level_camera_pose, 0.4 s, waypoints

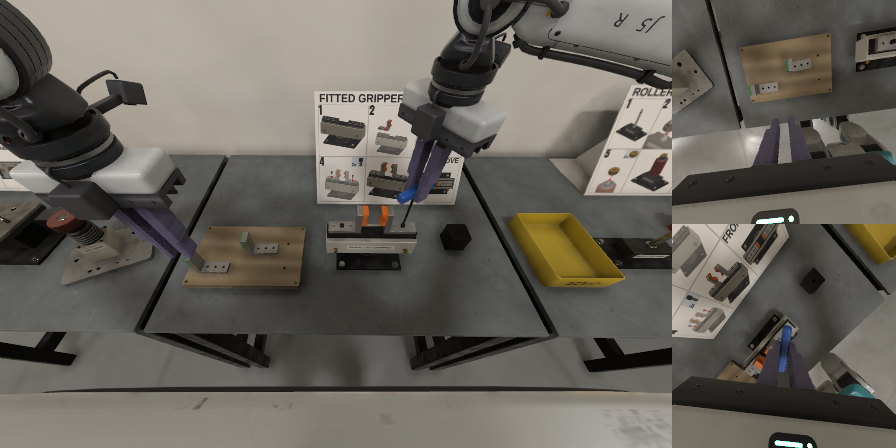R 149 290 305, 0 100 1, 53 0 -85, 15. L -247 301 188, 0 100 0, 100 0 -1, 16. Base. Head 0 52. Camera 1359, 0 79 62, 100 0 0
R537572326500600501553500415015 L438575297500600500600500499016 B500500500 E500500

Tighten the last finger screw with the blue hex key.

R537573326500600500479500402005 L438575297500600500600500501016 E500499
